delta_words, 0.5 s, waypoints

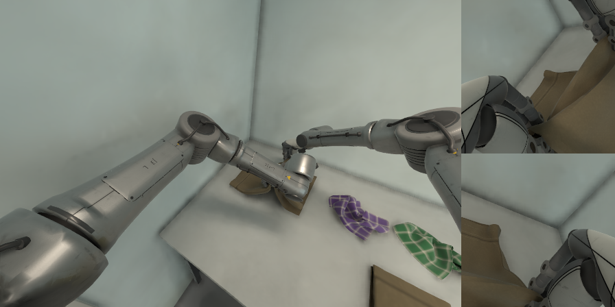R 280 586 640, -1 100 1, -52 -1 86, 2, tips 15 32 134, 24 49 134, 3 51 135, -11 51 132. L 179 588 485, 0 100 1, 52 1 -86, 3, tips 18 -46 133, 24 -66 135, 7 -65 135, -11 -59 131. Base. Head 9 40. Camera 1498, 0 65 76, 100 0 0

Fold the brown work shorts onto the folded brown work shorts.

R up 46 close 2t504532488i495486493m502491495r500500500 L left 1 up 46 near 1 tipaway 0 close 3t503474488i498517493m499510495r500500500 B500500500 E501500
